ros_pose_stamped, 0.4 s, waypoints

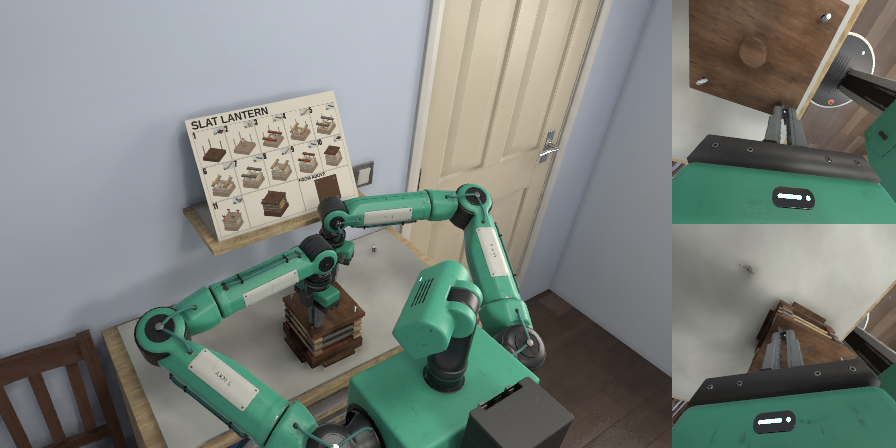R 544 -55 164, 0 0 -100, -78 -62 0, 8. L 425 63 165, 0 0 -100, -98 -20 0, 9. Base. Camera -385 572 1139, 67 -46 -58, -54 -84 4
right_pose: {position: {x: 0.5441, y: -0.0554, z: 0.1641}, orientation: {x: 0.901, y: -0.433, z: -0.001, w: 0.001}}
right_gripper: {position: 0.0084}
left_pose: {position: {x: 0.4248, y: 0.0634, z: 0.1653}, orientation: {x: 0.775, y: -0.632, z: -0.001, w: 0.000}}
left_gripper: {position: 0.0088}
base: {forward: 0.0000, left: 0.0000, turn_left: 0.000}

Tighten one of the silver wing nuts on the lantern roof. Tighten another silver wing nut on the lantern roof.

right_pose: {position: {x: 0.5437, y: -0.0565, z: 0.1644}, orientation: {x: 0.646, y: -0.763, z: -0.002, w: 0.001}}
right_gripper: {position: 0.0089}
left_pose: {position: {x: 0.4240, y: 0.0641, z: 0.1646}, orientation: {x: 0.449, y: -0.894, z: -0.002, w: 0.001}}
left_gripper: {position: 0.0091}
